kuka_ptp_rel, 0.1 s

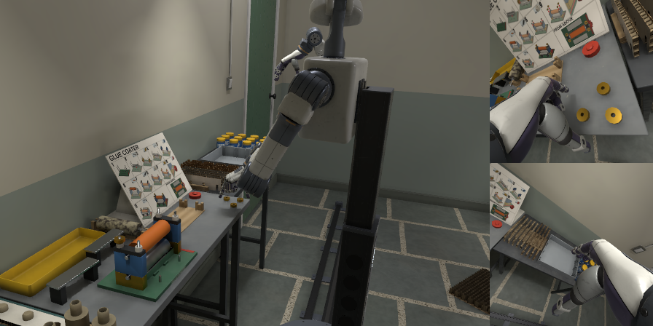R joints 2 70 52 131 87 -112 26, 340 -422 515, 0 0 -100, 100 0 0, 96, tips 15 -12 123, 21 106 124, 4 106 125, -13 107 122, -28 104 102. L joints 26 7 -74 93 -10 -100 98, 417 -26 53, 0 0 -100, -88 -47 0, 72, tips 15 12 123, 15 -106 124, 6 -43 77, -10 -40 66, -21 -39 60. Torso joints 901. Base. Camera -241 1412 701, 37 -88 -30, -91 -40 4

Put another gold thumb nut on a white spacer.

L: GRIP(71.6)
